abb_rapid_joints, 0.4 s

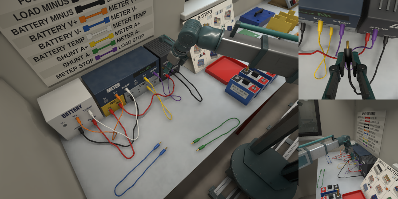R joints 61 97 100 100 -6 -76 18, 388 -655 173, 8 -36 -93, -98 -20 -1, 14. Torso joints 680. Base. Camera 789 -233 700, -33 -51 -80, -79 61 -6
MoveAbsJ [60.8,96.5,99.7,99.7,-6.5,-75.6,18.5], vmax, fine, tool0;
g_MoveTo 14.0;
Set_torso [680.0];
Set_base [0.0,0.0,0.0];

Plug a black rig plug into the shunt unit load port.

MoveAbsJ [60.3,87.7,111.1,111.1,-10.9,-68.7,31.7], vmax, fine, tool0;
g_MoveTo 0.0;
